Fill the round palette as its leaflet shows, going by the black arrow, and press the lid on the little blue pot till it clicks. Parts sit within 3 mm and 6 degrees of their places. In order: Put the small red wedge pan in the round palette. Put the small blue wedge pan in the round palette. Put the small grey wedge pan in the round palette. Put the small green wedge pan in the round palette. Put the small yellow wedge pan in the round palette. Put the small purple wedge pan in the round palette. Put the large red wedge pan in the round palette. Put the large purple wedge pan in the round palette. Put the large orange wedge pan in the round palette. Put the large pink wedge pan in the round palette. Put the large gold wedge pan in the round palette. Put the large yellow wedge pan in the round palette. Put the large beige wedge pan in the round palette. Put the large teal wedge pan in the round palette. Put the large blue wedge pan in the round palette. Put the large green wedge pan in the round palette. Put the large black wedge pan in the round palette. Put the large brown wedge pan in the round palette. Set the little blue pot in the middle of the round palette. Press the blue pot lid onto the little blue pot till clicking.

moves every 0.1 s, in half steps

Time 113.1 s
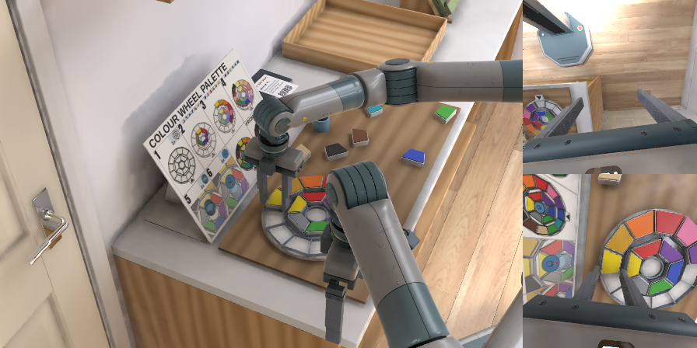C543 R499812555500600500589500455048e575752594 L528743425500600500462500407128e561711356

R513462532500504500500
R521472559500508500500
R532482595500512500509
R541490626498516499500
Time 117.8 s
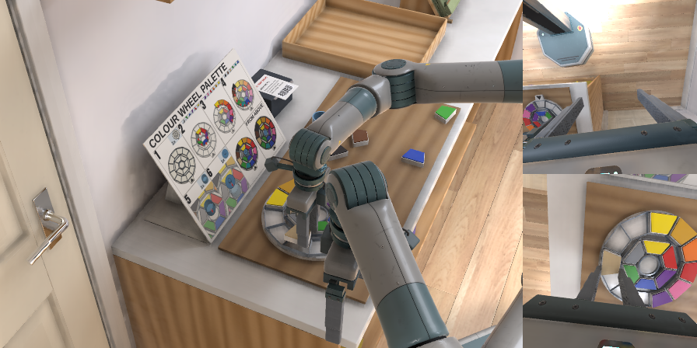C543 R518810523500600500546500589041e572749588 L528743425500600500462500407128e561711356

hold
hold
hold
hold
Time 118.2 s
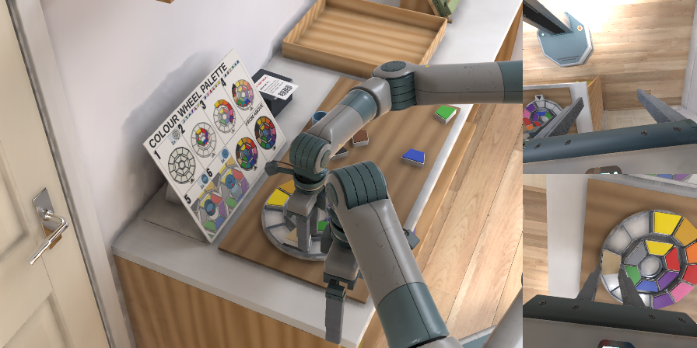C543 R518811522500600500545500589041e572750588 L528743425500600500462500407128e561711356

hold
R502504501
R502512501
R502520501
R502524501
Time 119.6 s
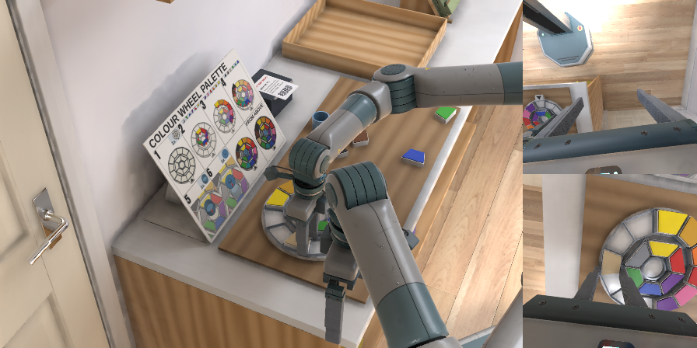C543 R518814522500600500545500589046e573752587 L528743425500600500462500407128e561711356

R512458520500504500500
R524468549500510500500
R537480581500516500511
R551488616500522500500
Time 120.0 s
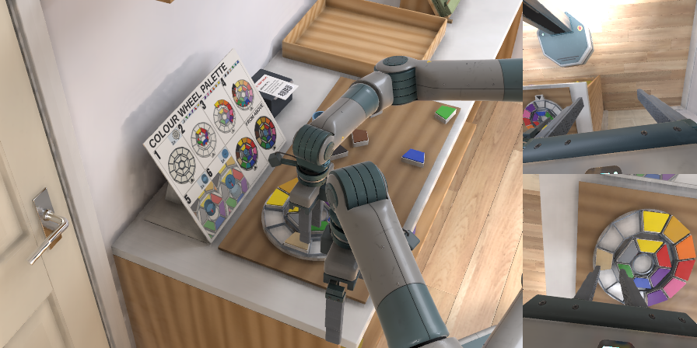C543 R520809526500600500547500588046e574749594 L528743425500600500462500407128e561711356

R560494640500526500500
R568496656498528499500
R571498664498530499500
R574496667498530499500
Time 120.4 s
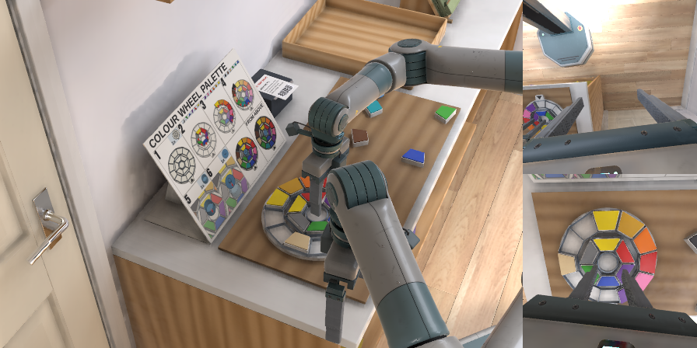C543 R530808551499600500561501579057e587751614 L528743425500600500462500407128e561711356

R576496668501532498500
R574496667501532498500
R573498668501532498500
R576498668501532498500
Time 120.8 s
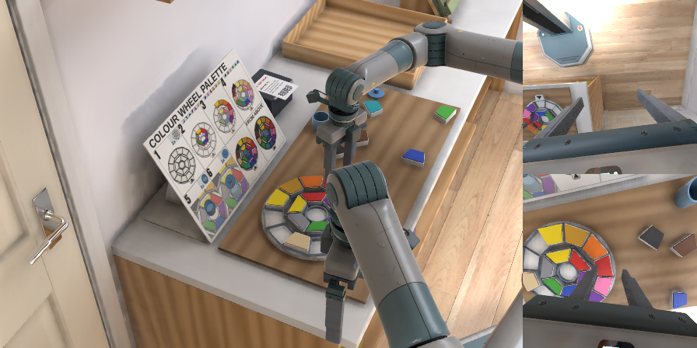C543 R541808577499600500573501568057e605750633 L528743425500600500462500407128e561711356

R579500668501530498500
R580498666500530500500
R578500665500530500500
R577498666500532500500
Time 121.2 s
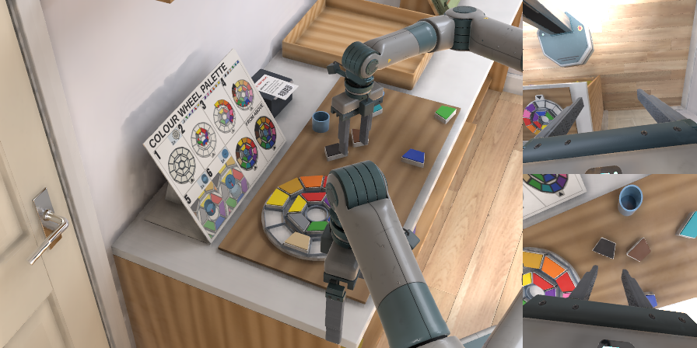C543 R551808599499600500582501557057e626749647 L528743425500600500462500407128e562711356

R575496665501532498500
R574498667501532498500
R571500664501530498500
R567506653500528500500
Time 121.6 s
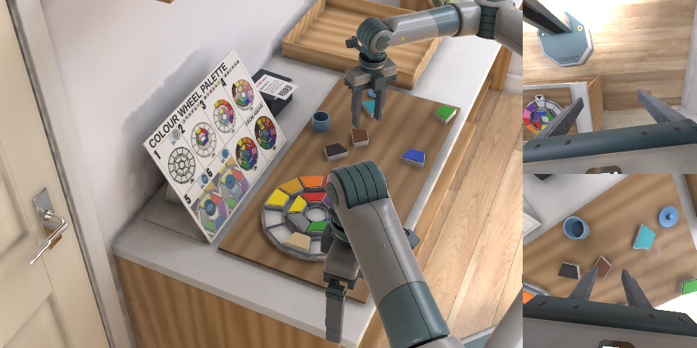C543 R564808629500600500592500540057e645746654 L528743425500600500462500407128e562711356

R559514635500526500500
R546522601500520500500
R533526570
R519522537503506500500
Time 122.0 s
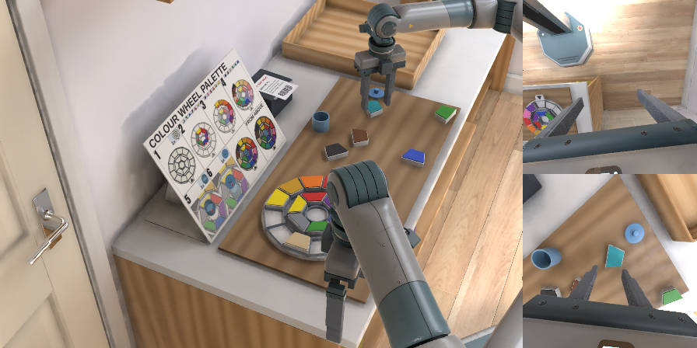C543 R571810645500600499596500529057e656744657 L528743426500600500462500407128e561711356

R511518517
hold
hold
hold
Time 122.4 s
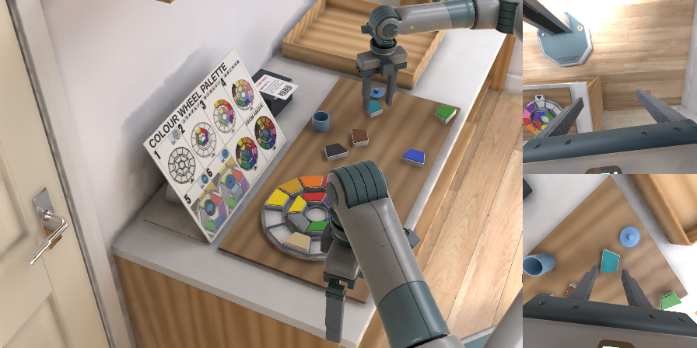C543 R573813649500600500596500527057e658745657 L528743425500600500462500407128e561711356

hold
hold
hold
R500498497
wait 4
R500510497
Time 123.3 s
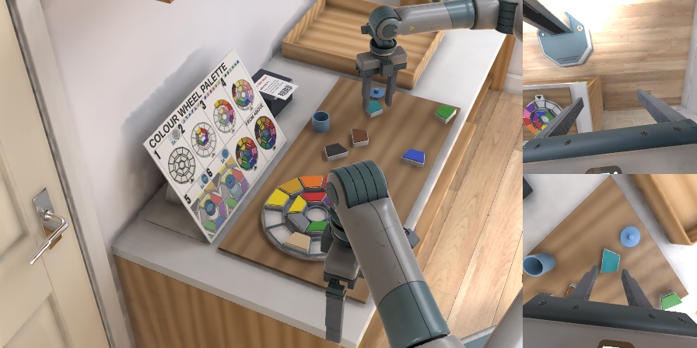C543 R573813649500600500596500528057e657745657 L528743425500600500462500407128e561711356

R500520497
R500526497
R501522498
R501514498
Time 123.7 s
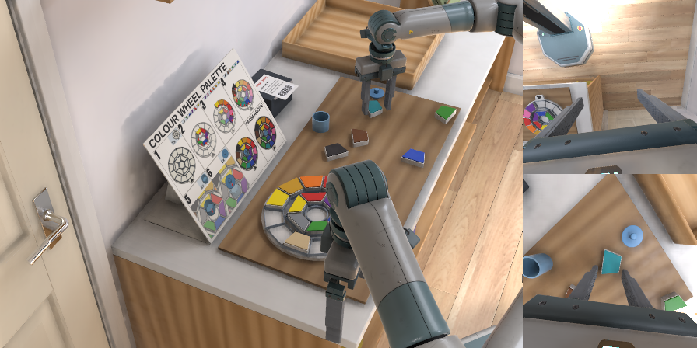C543 R572817648500600500596500528057e657746657 L528743425500600500462500407128e561711356

R503508500500500500475
hold
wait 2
R501498498
R501486498
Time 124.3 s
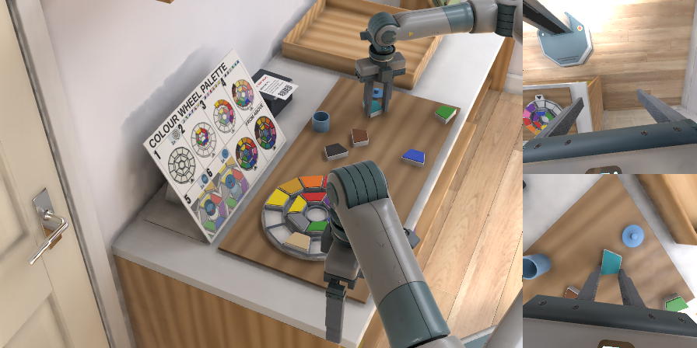C543 R572818648500600500596500528041e657747656 L528743425500600500462500407128e561711356

R503470497
R499454489499496502500
R496444473500490500500e487476503
R486446442500474500500
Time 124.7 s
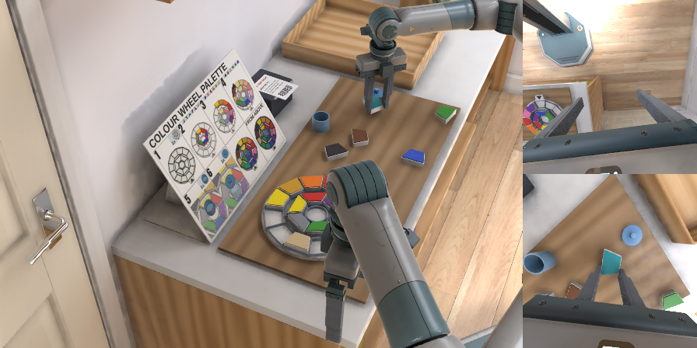C543 R572812647500600500596500529041e657745657 L528743426500600500462500407128e561711356

R478454408500460500500
R471470376500444500500
R466484351500432500500
R466492335500424500500
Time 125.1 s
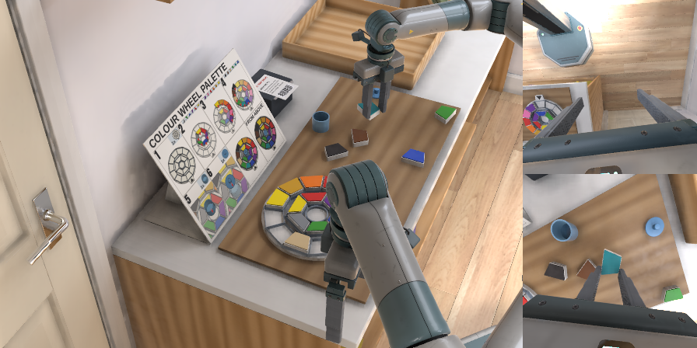C543 R568807630500600501585500553041e649744656 L528743425500600500462500407128e561711356

R465494330498422499500
R465494327498422499500
R464496326498422499500
R461500326499420502500e373516440
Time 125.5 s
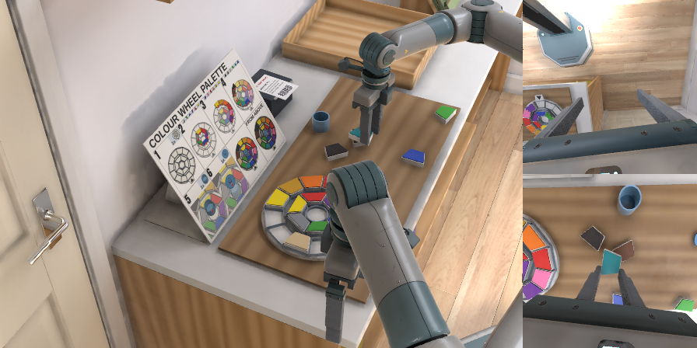C543 R562806604500600501556499583041e632748650 L528743425500600500462500407128e561711356

R459502325499420502500
R458498323499420502500
R462496322497422500500
R462496324498422499500
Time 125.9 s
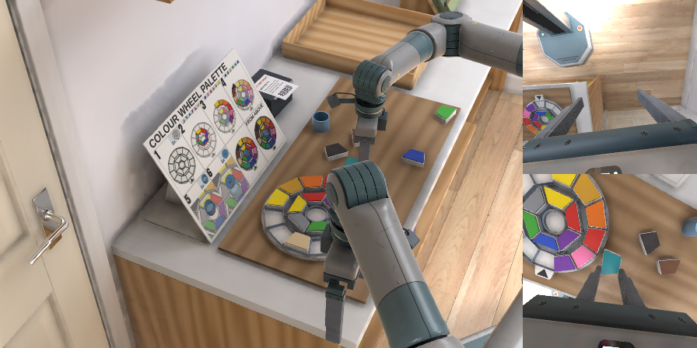C543 R555807576500600500515500599041e611750638 L528743425500600500462500407128e561711356

R461498326500422500500
R461496329499422502500
R461496332499422502500
R464496347499430502500
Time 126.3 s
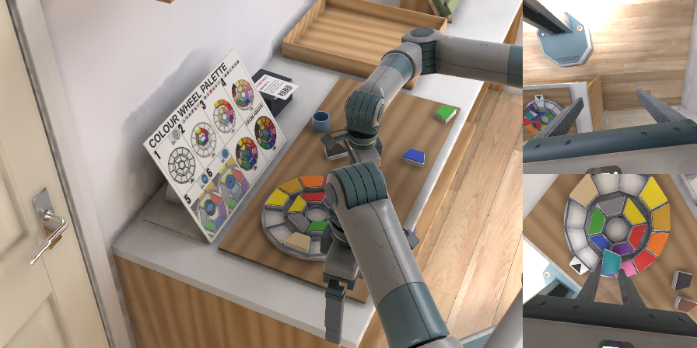C543 R548807549501600501473500596041e592750621 L528743425500600500462500407128e561711356

R468496366499440502500
R477500403499456502500
R486504436499470502500
R494514466
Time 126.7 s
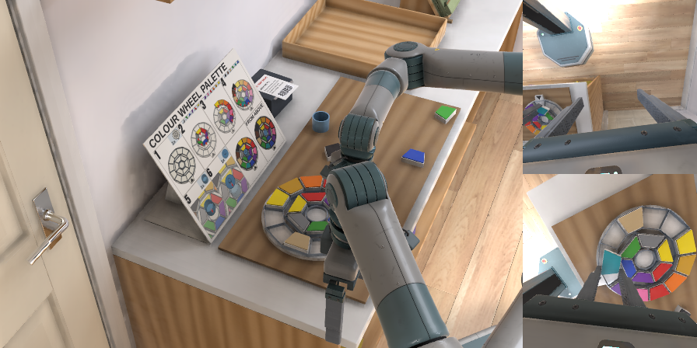C543 R543807531500600501448500585041e581750606 L528743425500600500462500407128e561711356

R500520484
R501522493
R503518497
R501510498
